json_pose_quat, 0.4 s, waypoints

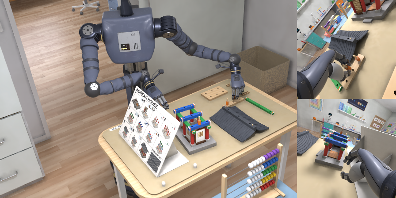R 329 171 120, 26 40 -88, 92 17 35, 31, tips 15 24 124, 24 70 126, 6 70 126, -10 40 66, -21 39 60. L 205 593 63, 0 -1 -100, -100 2 0, 9, tips 15 -34 124, 24 -59 126, 6 -58 124, -10 -41 59, -21 -40 54. Base. Camera 1990 133 1263, -84 -3 -55, 3 100 -9
{"right": {"position": [0.329, 0.171, 0.120], "rotation": [0.022, -0.598, -0.764, -0.243], "gripper": 0.031, "thumb": [0.015, 0.024, 0.124], "index": [0.024, 0.070, 0.126], "middle": [0.006, 0.070, 0.126], "ring": [-0.010, 0.040, 0.066], "little": [-0.021, 0.039, 0.060]}, "left": {"position": [0.205, 0.593, 0.063], "rotation": [0.003, 0.700, -0.714, 0.003], "gripper": 0.009, "thumb": [0.015, -0.034, 0.124], "index": [0.024, -0.059, 0.126], "middle": [0.006, -0.058, 0.124], "ring": [-0.010, -0.041, 0.059], "little": [-0.021, -0.040, 0.054]}, "base": [0.000, 0.000, 0.000]}

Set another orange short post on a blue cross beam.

{"right": {"gripper": 0.032, "middle": [0.006, 0.070, 0.125]}, "left": {"position": [0.221, 0.582, 0.148], "rotation": [0.002, 0.639, -0.769, 0.002], "gripper": 0.000, "thumb": [0.015, -0.039, 0.123], "index": [0.023, -0.055, 0.125], "ring": [-0.010, -0.041, 0.060], "little": [-0.021, -0.041, 0.054]}}
